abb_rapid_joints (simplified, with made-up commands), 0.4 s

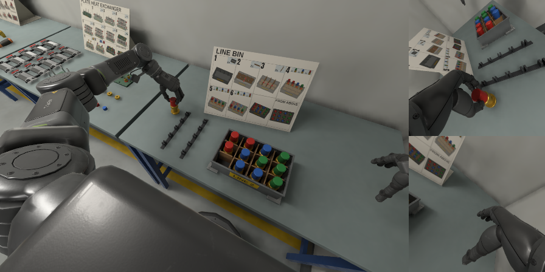R joints 63 79 -72 123 -127 60 -128, 426 -330 1026, 0 0 -100, 100 1 0, 96, tips 15 -12 123, 21 106 124, 4 106 125, -13 107 122, -28 104 102. L joints 59 58 -64 56 115 -76 -87, 485 430 936, 0 0 -100, -26 97 0, 24, tips 15 -28 124, 24 -67 125, 6 -67 124, -10 -40 60, -21 -40 54. Torso joints 395. Base. Head 28 56. Camera 55 34 1475, 49 26 -83, 47 -88 0
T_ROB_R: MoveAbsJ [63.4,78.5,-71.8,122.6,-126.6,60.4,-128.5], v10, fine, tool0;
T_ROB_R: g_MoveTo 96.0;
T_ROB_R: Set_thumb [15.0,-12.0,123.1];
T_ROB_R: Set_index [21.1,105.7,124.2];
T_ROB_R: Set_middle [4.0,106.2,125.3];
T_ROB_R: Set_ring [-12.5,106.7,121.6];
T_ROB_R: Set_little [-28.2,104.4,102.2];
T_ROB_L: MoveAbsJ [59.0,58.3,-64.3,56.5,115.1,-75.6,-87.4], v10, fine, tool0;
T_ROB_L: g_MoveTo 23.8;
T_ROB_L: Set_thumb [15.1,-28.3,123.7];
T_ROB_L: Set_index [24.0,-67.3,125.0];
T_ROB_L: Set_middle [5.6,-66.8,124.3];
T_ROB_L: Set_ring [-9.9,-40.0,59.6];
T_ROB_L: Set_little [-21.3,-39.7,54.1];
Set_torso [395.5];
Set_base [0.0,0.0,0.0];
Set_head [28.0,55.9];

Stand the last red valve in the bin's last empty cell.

T_ROB_R: MoveAbsJ [63.3,78.6,-71.8,122.6,-126.7,60.2,-128.4], v10, fine, tool0;
T_ROB_L: MoveAbsJ [60.1,66.5,-65.9,78.7,114.0,-68.5,-70.3], v300, fine, tool0;
T_ROB_L: g_MoveTo 9.2;
T_ROB_L: Set_thumb [17.1,-54.3,113.7];
T_ROB_L: Set_index [22.0,-52.3,120.0];
T_ROB_L: Set_middle [5.6,-54.8,119.3];
T_ROB_L: Set_ring [-9.9,-41.2,57.1];
T_ROB_L: Set_little [-21.5,-41.3,51.2];
Set_torso [396.3];
Set_base [0.1,0.0,0.0];
